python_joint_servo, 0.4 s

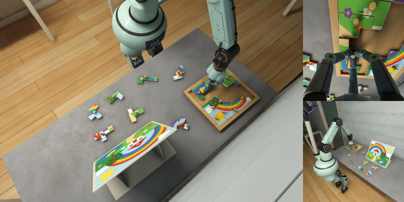R joints -4 36 105 -1 30 31, 466 36 47, 0 0 -100, 90 -44 0, 8, tips 0 -12 146, 9 5 147, -11 5 146. Torso joints 255. Base. Camera 679 -517 932, -34 25 -91, 63 78 -2
arm.servo_j([-0.073, 0.627, 1.831, -0.025, 0.529, 0.548])
arm.gripper.move(0.008)
arm.move_thumb(0.000, -0.012, 0.146)
arm.move_index(0.009, 0.005, 0.147)
arm.move_middle(-0.011, 0.005, 0.146)
torso.move(0.255)
base.move(0.000, 0.000, 0.000)

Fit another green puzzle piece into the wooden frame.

arm.servo_j([-0.073, 0.633, 1.828, -0.026, 0.527, 0.549])
arm.gripper.move(0.000)
arm.move_thumb(0.000, -0.008, 0.145)
arm.move_index(0.002, 0.001, 0.143)
arm.move_middle(-0.004, 0.002, 0.143)
